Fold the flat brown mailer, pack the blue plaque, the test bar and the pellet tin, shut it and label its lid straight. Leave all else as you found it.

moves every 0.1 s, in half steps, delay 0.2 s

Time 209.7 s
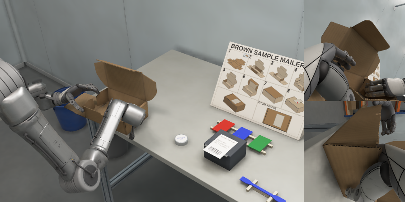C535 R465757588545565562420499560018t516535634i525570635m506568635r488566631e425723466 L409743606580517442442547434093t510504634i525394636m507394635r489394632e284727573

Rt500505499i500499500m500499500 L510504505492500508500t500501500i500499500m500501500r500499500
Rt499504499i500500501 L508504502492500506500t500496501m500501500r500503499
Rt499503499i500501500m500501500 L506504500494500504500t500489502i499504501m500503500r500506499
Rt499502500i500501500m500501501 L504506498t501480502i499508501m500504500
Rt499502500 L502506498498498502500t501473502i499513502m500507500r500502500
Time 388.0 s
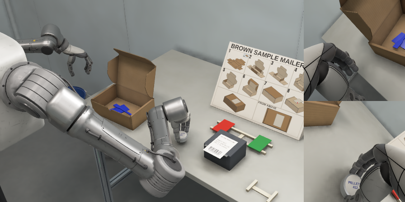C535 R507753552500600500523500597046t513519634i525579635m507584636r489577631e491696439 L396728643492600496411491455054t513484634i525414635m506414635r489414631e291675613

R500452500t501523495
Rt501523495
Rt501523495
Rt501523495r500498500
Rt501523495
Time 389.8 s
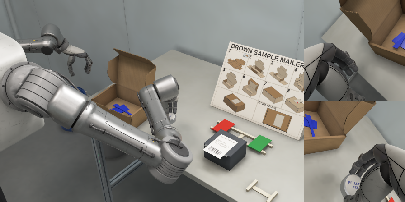C535 R494736560500600500506500600046t513519634i525579635m507584636r488577631e497690446 L396728643492600496411491455054t513484634i525414635m506414635r489414631e291675613

R417490554500470500500t500523495
R415490553500470500500t500523495
R413492551500468502500t500523495
R413492551502468502500t500523495m499490498
R413492551502470502500t500523495
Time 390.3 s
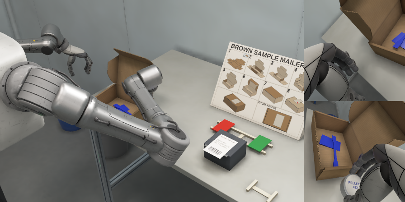C535 R470735576500600499475501597046t513519634i525579635m507584636r488577631e496691467 L396728643492600496411491455054t513484634i525414635m506414635r489414631e291674613

R411492551502470500500t500523495
R413492551500468500500t500523495
R419490550500470500500t500523495
R448492533502482502500t500523495
R481496511502494502500t500523495
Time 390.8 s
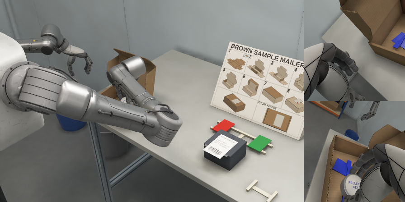C535 R450733589501600499452501588046t513519634i525579635m506584636r488577631e492690483 L396728643492600496411491455054t513484634i525414635m506414635r489414631e291674613

Rt500523495
Rt500523495
Rt499523495
Rt499523495
R502512498t499523495
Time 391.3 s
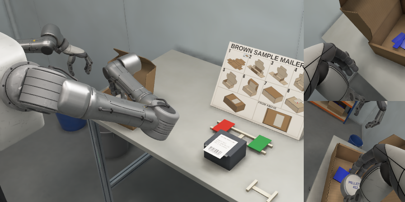C535 R446733592500600500447500585046t513519634i525579635m506584636r488577631e490689489 L396728643492600496411491455054t513484634i525414635m506414635r489414631e291675613

R508538496t499523495
R512560495t499523495
R508568494t499523495
R504570494t499523495
R502570496t499523495
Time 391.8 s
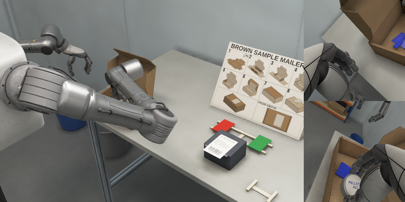C535 R447742592500600499447500585046t513519634i525579635m506584636r488577631e489691488 L396728643492600496411491455054t513484634i525414635m506414635r489414631e291674613

R502560496t499523495r501498500
R500540498t499523495
R500524498t499523495
R500518498t499523495r500497499
R500512498t499512498i499495499m500495499r500499500
